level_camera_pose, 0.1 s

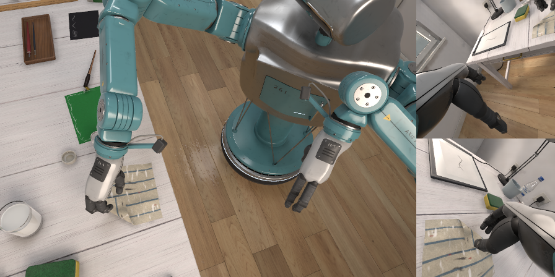R -170 626 208, 0 100 0, -48 0 -88, 25, tips 15 27 125, 21 67 125, 4 67 125. L 238 552 231, 0 100 0, 42 0 91, 96, tips 15 12 123, 21 -106 124, 4 -106 125. Camera 1430, 6 86 51, 100 -7 0
R457656302500600500452500412025t500500500i500500500m500500500 L559638308500600500542500591096t500500500i500500500m500500500

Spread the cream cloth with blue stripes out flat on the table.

R457659302500600500452500412024t500501500i500500499m500499500
